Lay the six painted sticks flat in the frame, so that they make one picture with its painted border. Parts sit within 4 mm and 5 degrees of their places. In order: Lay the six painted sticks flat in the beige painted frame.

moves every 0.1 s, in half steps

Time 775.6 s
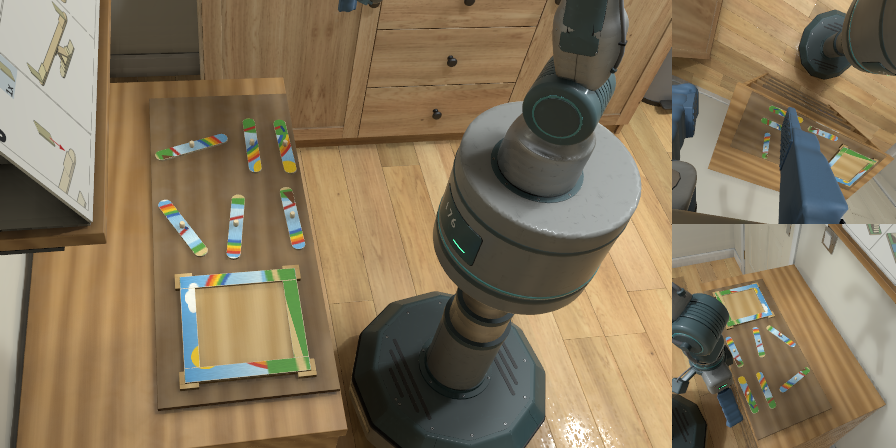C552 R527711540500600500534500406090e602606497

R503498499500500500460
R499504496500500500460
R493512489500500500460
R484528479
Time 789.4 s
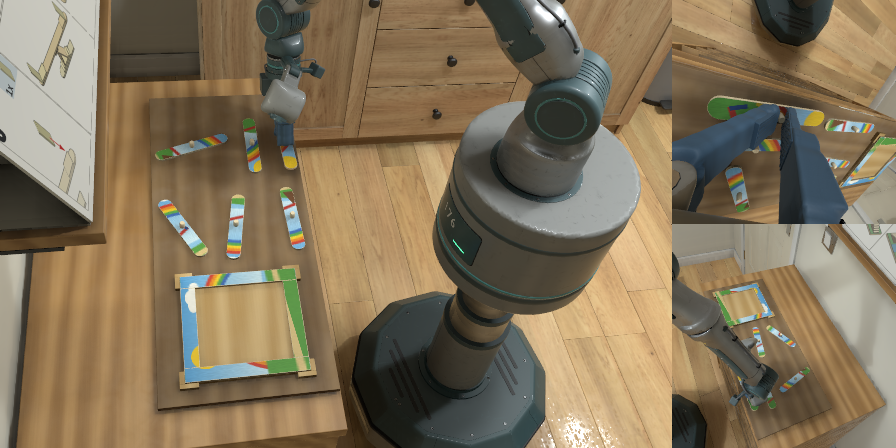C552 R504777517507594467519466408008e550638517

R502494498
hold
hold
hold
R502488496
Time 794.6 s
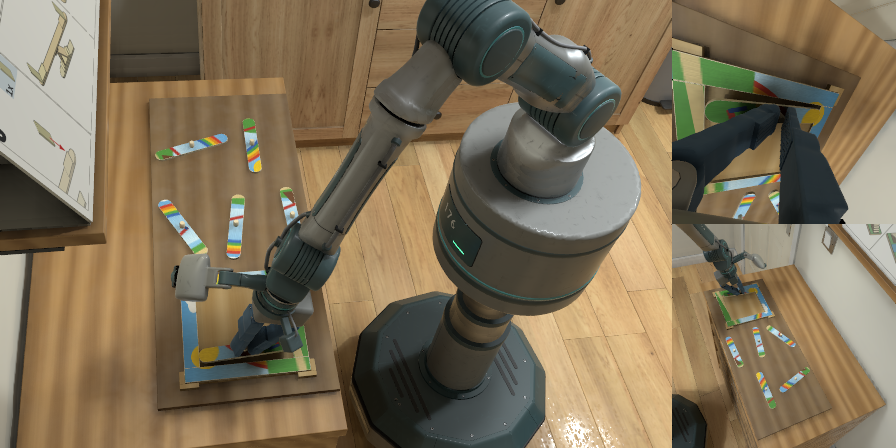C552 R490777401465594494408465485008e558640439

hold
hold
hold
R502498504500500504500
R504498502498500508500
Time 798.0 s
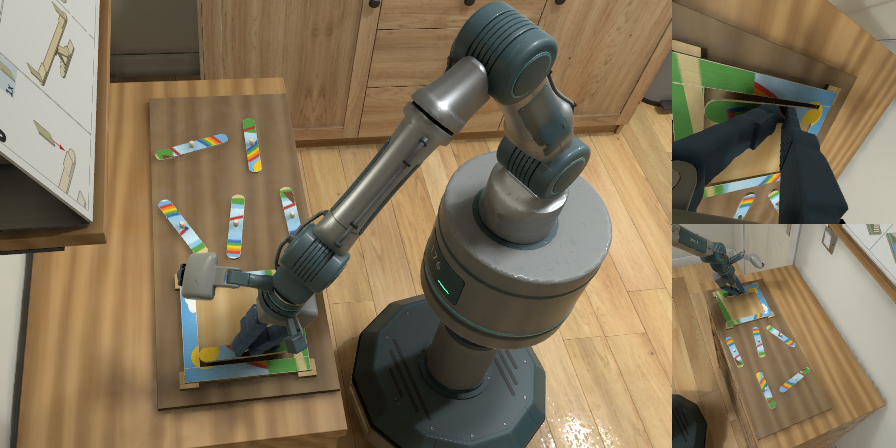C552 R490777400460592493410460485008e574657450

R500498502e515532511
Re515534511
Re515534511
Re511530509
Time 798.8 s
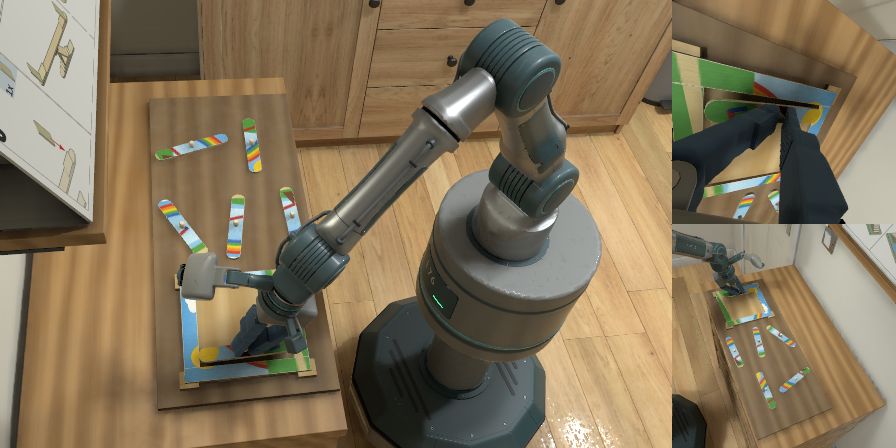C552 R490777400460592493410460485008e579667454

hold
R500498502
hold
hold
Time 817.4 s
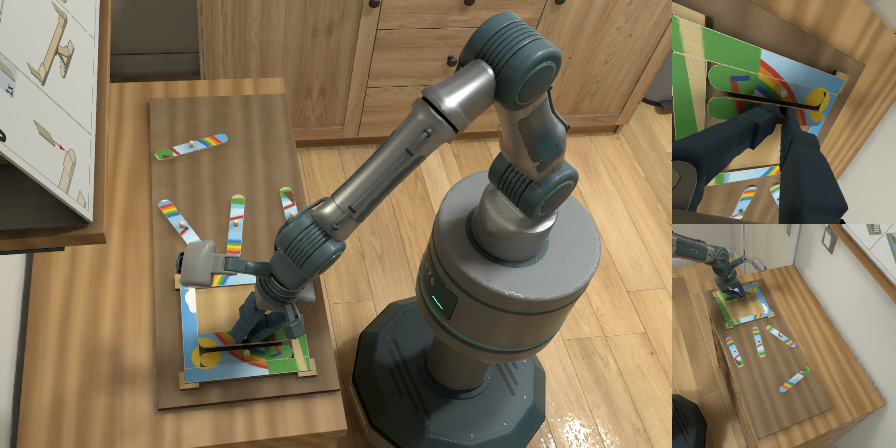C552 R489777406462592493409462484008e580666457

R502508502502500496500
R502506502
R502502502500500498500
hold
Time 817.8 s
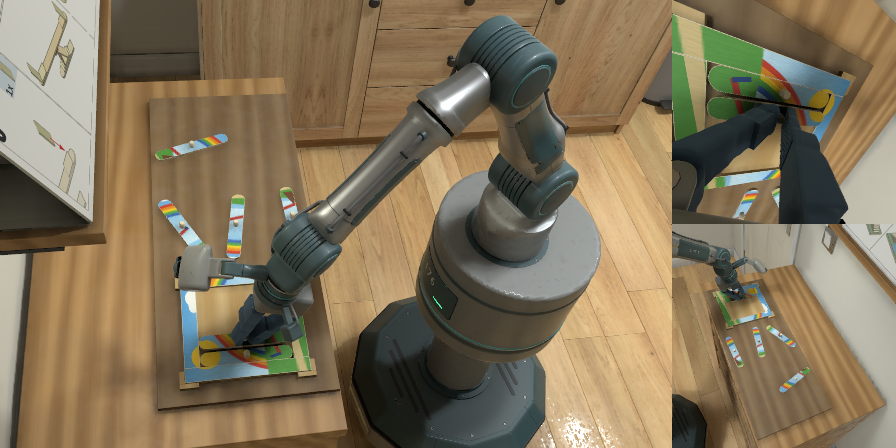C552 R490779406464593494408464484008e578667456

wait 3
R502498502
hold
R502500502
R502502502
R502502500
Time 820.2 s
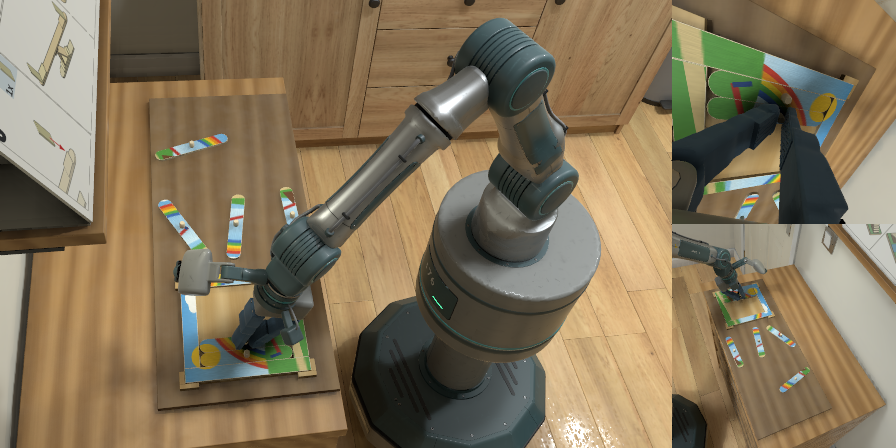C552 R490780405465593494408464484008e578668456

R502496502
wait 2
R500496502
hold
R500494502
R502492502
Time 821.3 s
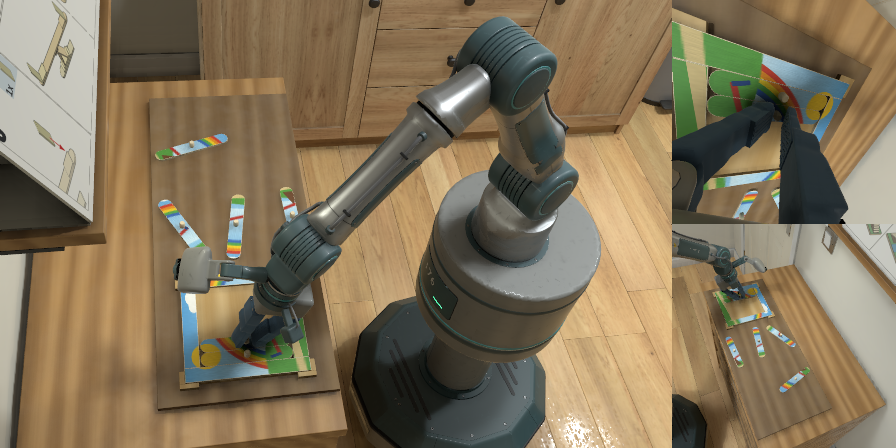C552 R490778405465593494408464484014e578667456

R500484502
R502484502
R502488502
R502490502
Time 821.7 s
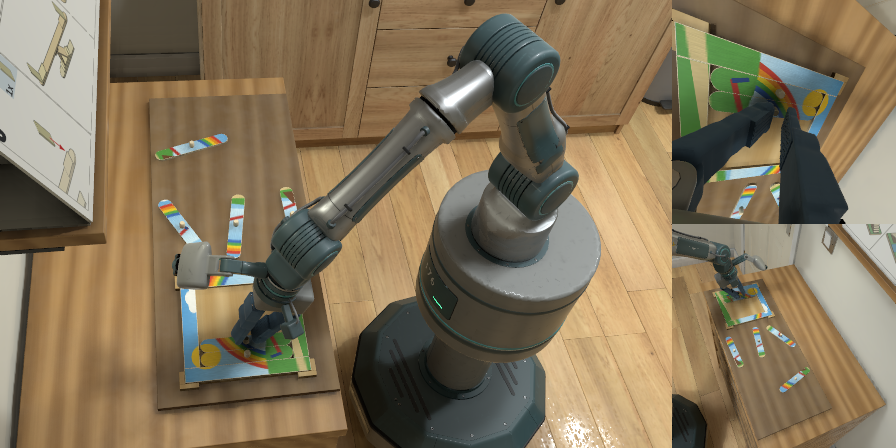C552 R490776405465593494408464484014e579667457

hold
hold
hold
R500486506
R498478512
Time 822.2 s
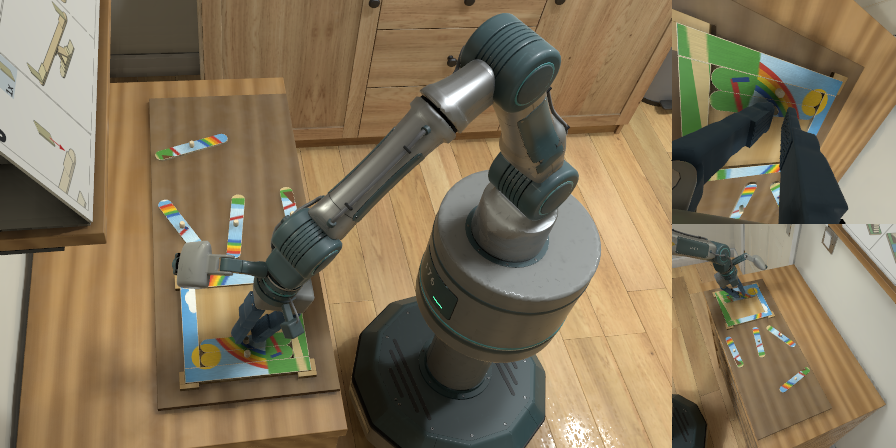C552 R490775405465593494408464484014e580666457

R493474532
R486478553
R475484579500496500500
R469488597500494500500
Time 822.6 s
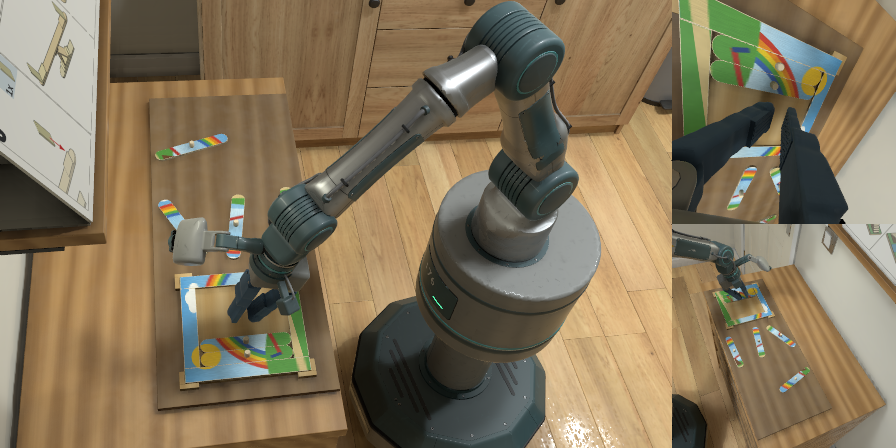C552 R487771415465593494408464483014e581664462

R467490607500492500500
R467492608500492500500
R468494606500492500500
R468494605500490500500
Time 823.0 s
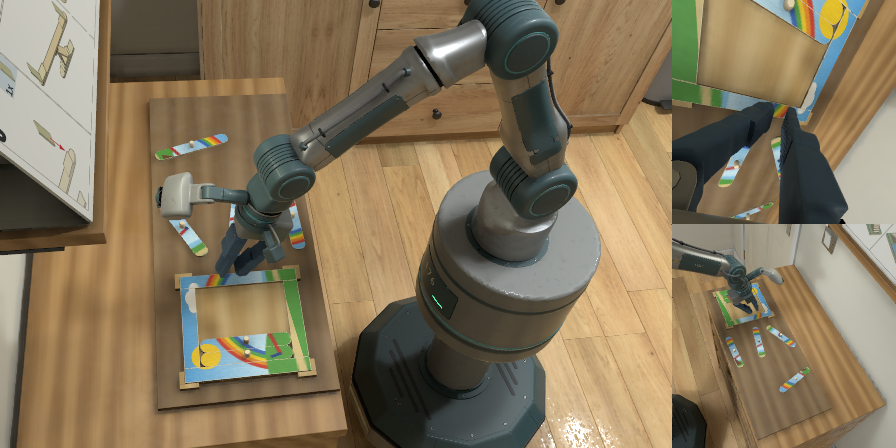C552 R480770436466593491409465478014e580663471

R468496605500490500500
R468498604502490500500
R470500602502490500500
R471498602502490500500
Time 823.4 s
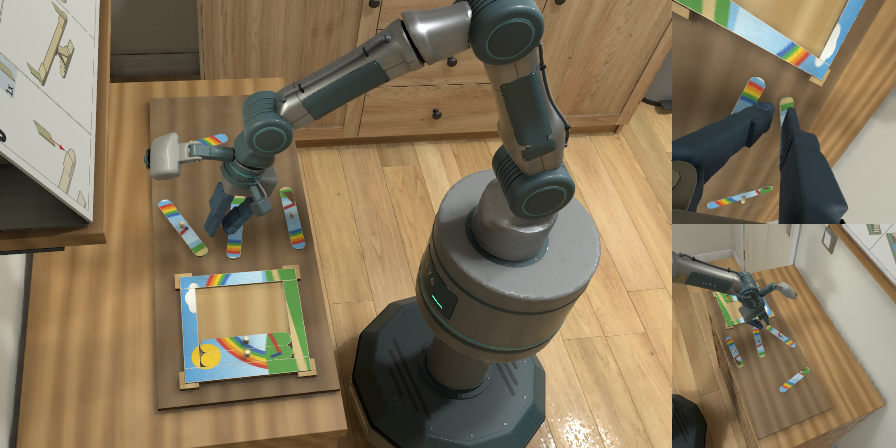C552 R473770456467594489411465471014e577663478

R470500603500490500500
R470502605500490500500
R468504604500490500500
R468502604502490500500
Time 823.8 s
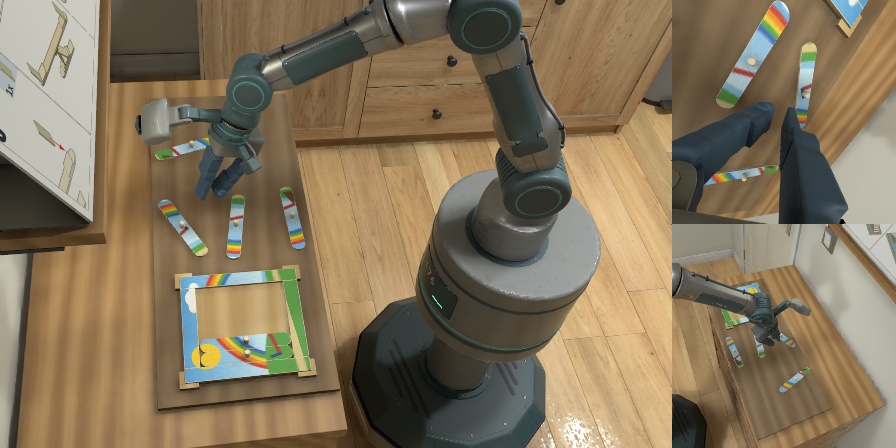C552 R467770477468594486413465465014e572666486

R470504604502492500500
R472506604502492500500
R471510602502494500500
R468512599502494500500
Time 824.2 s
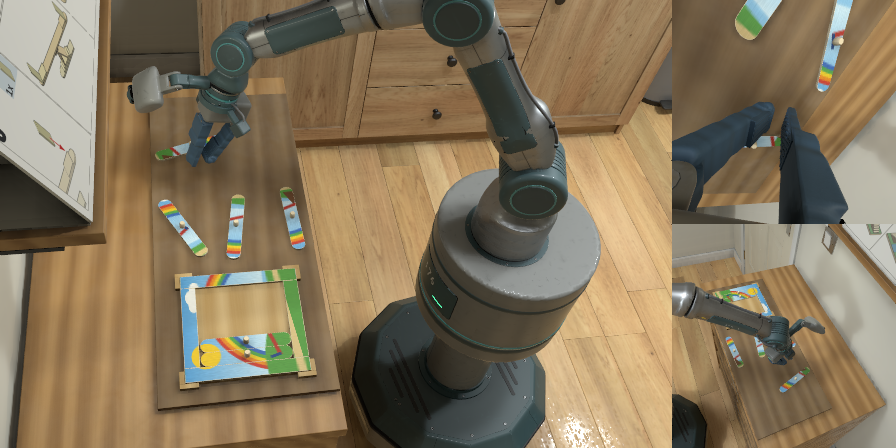C552 R460772498469594484415465459014e565670495

R472516584
R480518565
R492520537
R497520518
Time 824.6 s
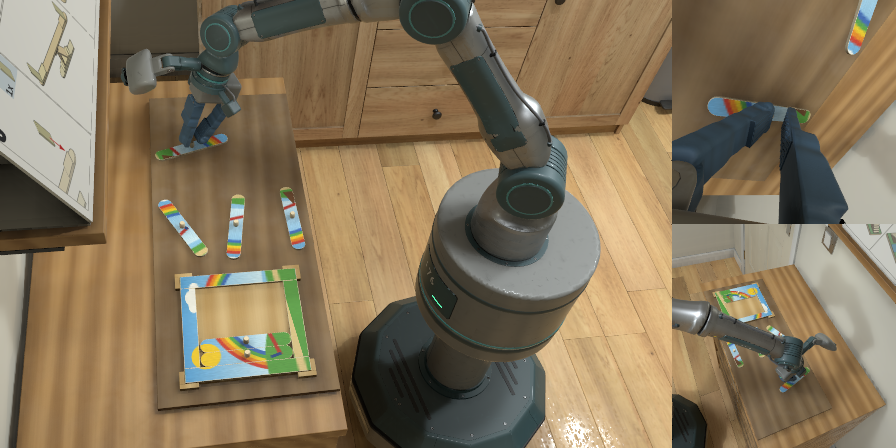C552 R456776512470594484416466458014e559675501

R502516507
R503508503500500500500
R504502499
hold
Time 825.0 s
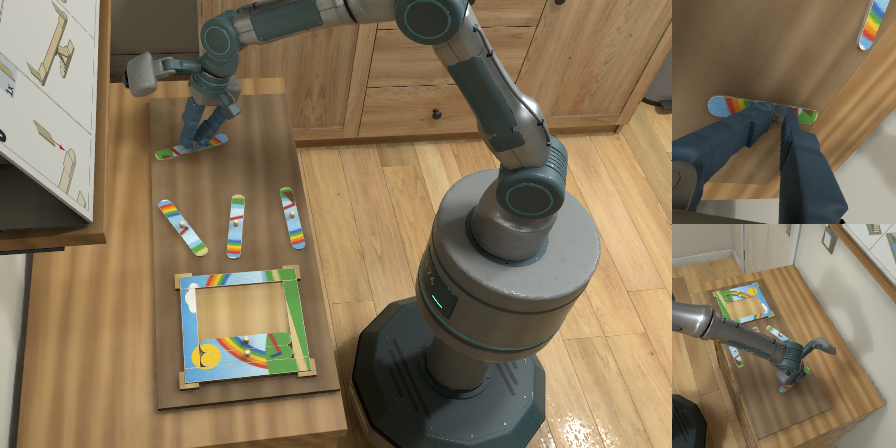C552 R456779513470594484416466458014e558676502

hold
hold
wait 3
R503496497
hold
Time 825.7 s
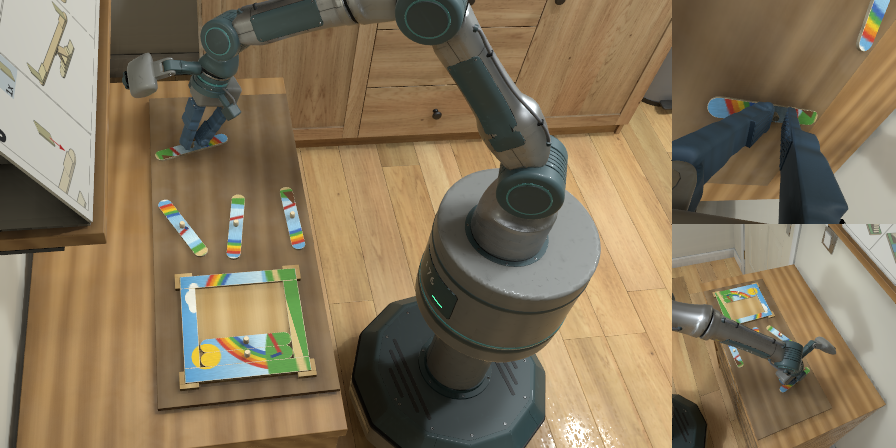C552 R456779513470594484416466458014e558676502

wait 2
R502498499
R503500497
R505502495
R505504495
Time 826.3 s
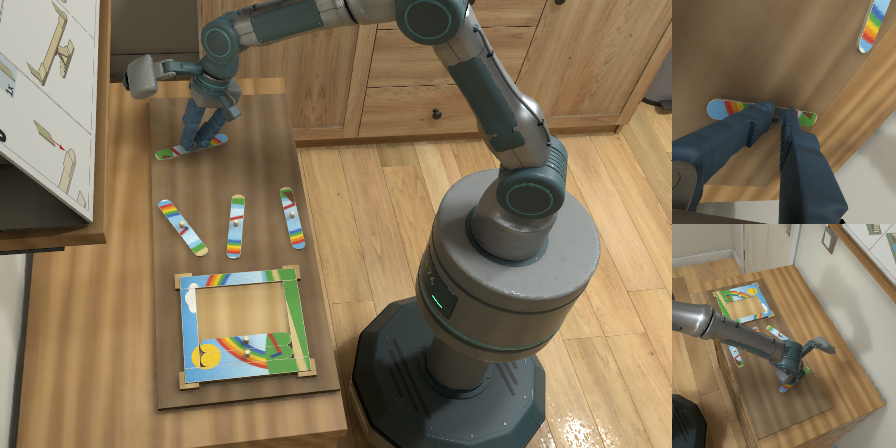C552 R456779512470594484416466458014e558676502

R505504497
R502504499
R502504499
R502502499
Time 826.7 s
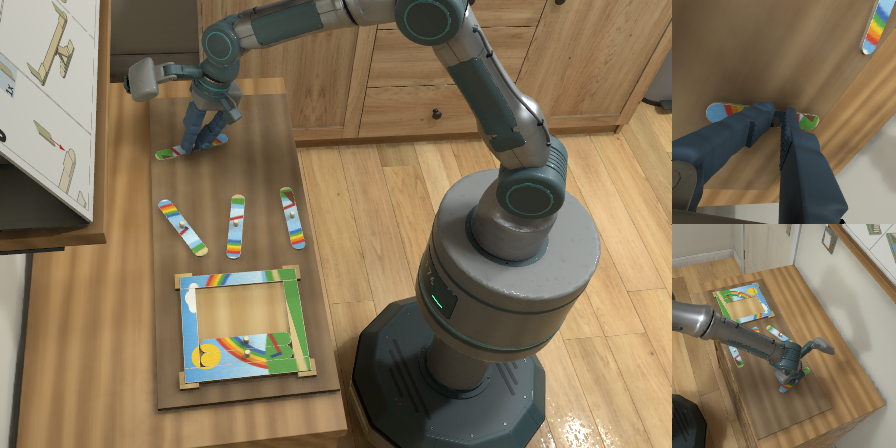C552 R456781512470594484416466458014e558676502

R504502499
hold
R504500499
R502500499
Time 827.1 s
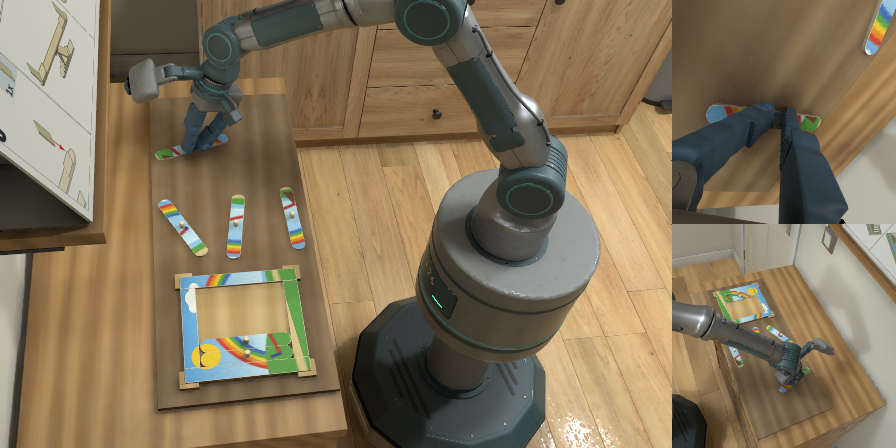C552 R456782512470594484416466458014e558676502

hold
R501500498
hold
R502498499
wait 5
R502496499500500500494
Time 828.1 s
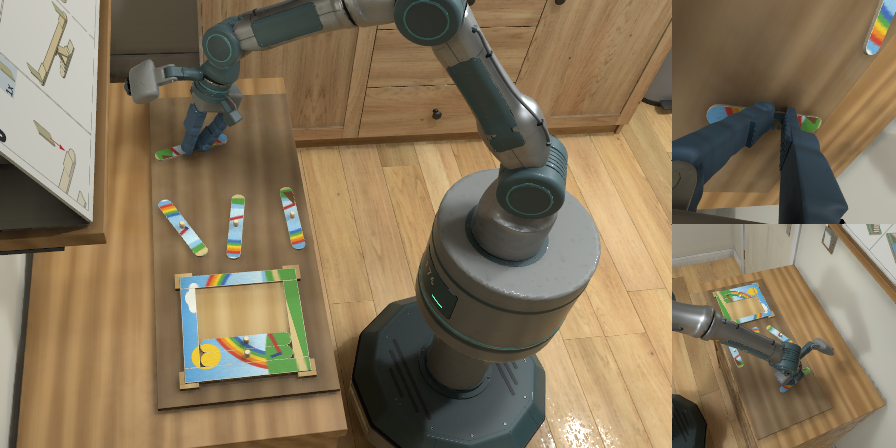C552 R456782512470594484416466458014e558676502

hold
R501496498
hold
hold
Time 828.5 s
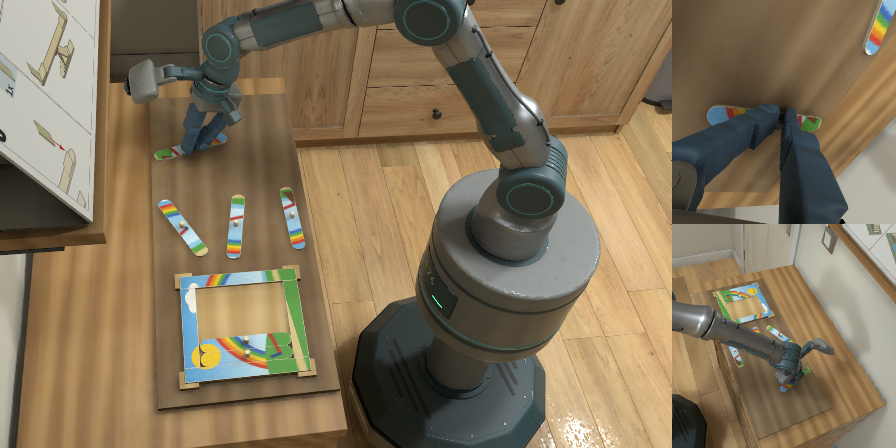C552 R456782512470594484416466458008e558676502

R502498499
hold
hold
hold
R502492499
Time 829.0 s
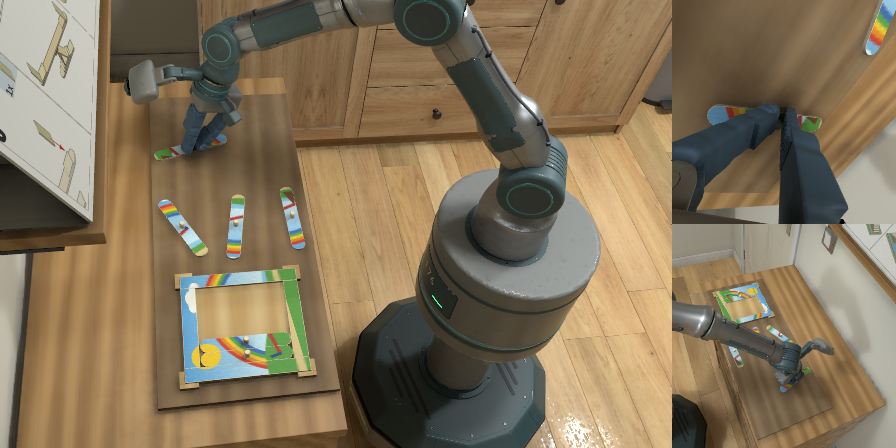C552 R456782512470594484416466458008e558676502

R504486499
R505474495
R508466488
R510464472499494502500
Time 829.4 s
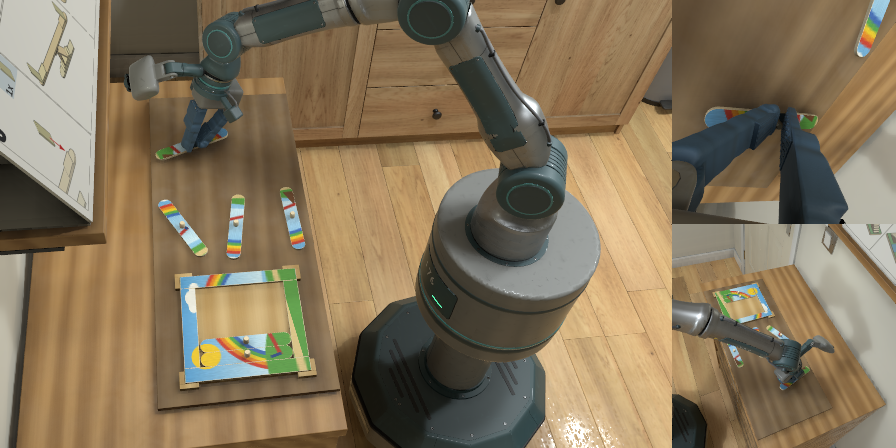C552 R457778511470594484416466458008e560675501

R514466458499486502500
R519474449500474500500
R521478446500466500500
R520484446500462500500
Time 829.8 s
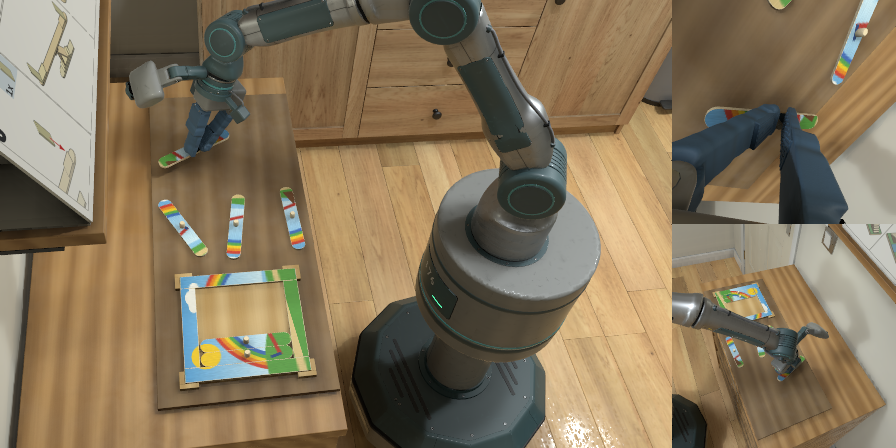C552 R460773502472594480424466445008e563672498

R519488447499462502500
R520490449499462502500
R521490454497462501500
R521492456498462499500
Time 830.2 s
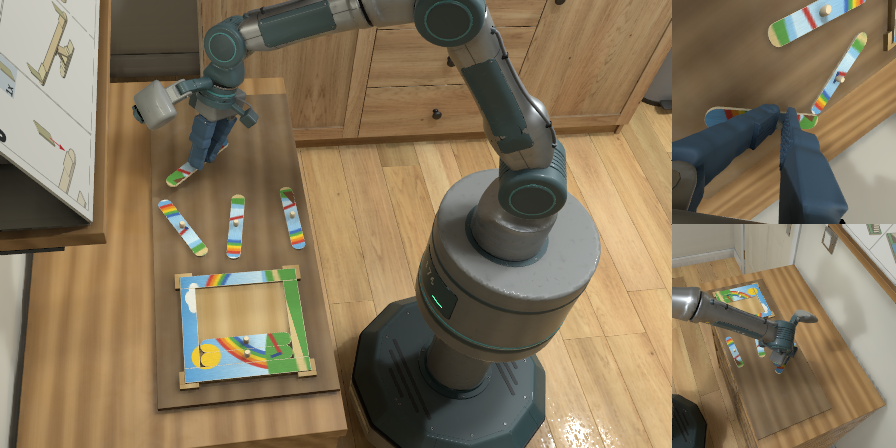C552 R463771492477594473441465427008e564671496

R520494457498462499500
R518496457499462499500
R517494459499462501500
R517494458498462501500
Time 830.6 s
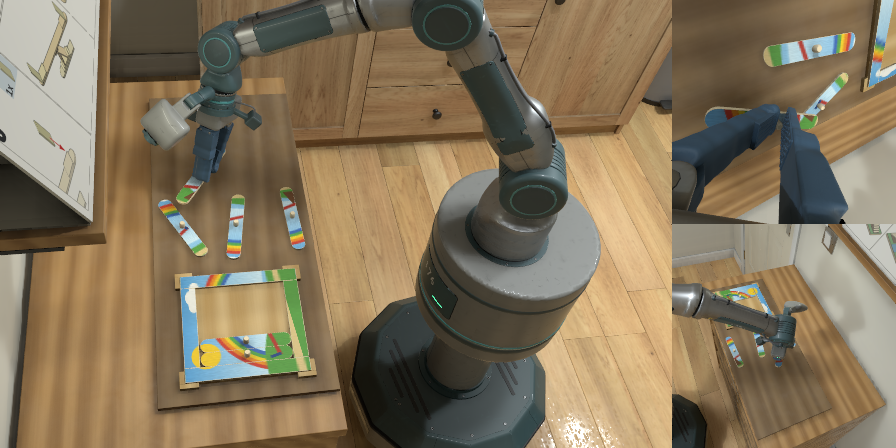C552 R467771484486594468462465414008e563672494

R518494457498462501500
R518496461499462498500
R517496464499462498500
R517496464499462498500
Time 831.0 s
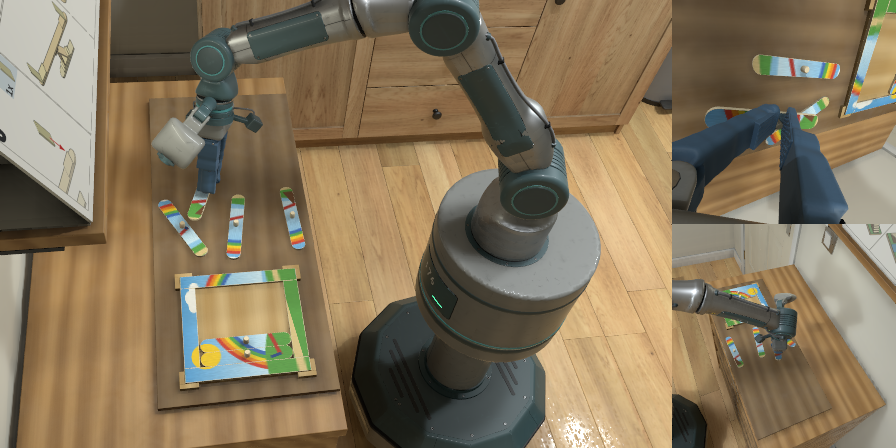C552 R470770476495593465486464408008e561673491

R518494463498464501500
R516494464498464501500
R517494465498462500500
R514496465498462498500
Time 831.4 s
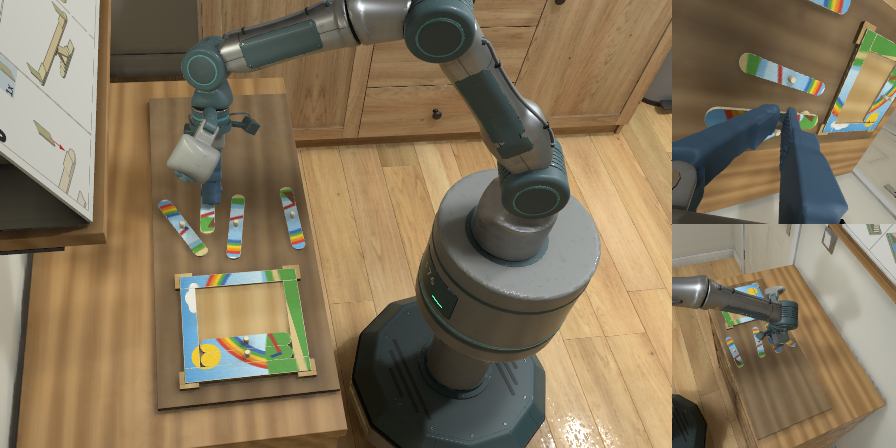C552 R473770469504593464511463408008e559674489

R514496464498462498500
R517498463500462498500
R517496464500462500500
R517498466498462500500
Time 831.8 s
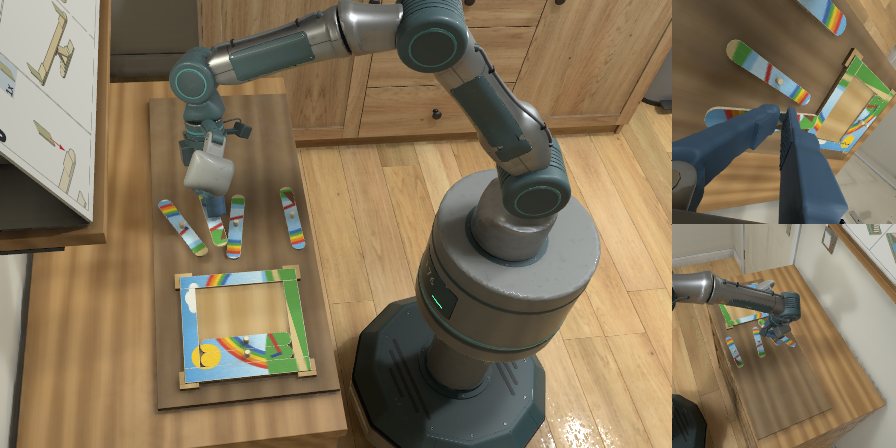C552 R475769462514593466534463414008e556676485

R516498466498462500500
R516500467500462500500
R519498464501462498500
R520498465499464497500
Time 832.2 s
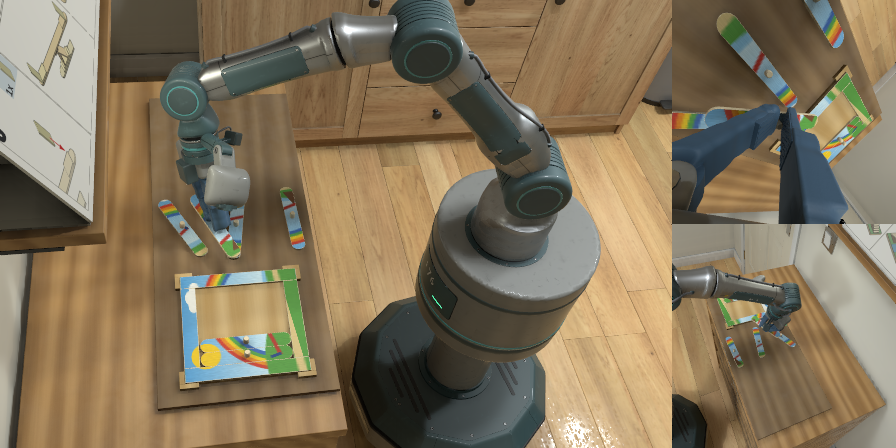C552 R478770455523593470556462426008e553679481

R518498464498464499500
R516498466498462499500
R516498466500462500500
R515498464501462498500
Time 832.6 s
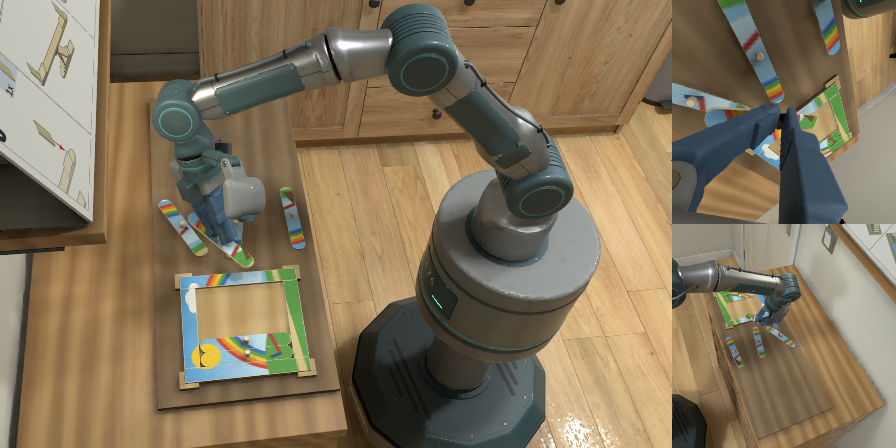C552 R481770449530592476573462443008e551681476

R515496463498462499500
R516498463499462499500
R517498462500464500500
R519498461502462499500
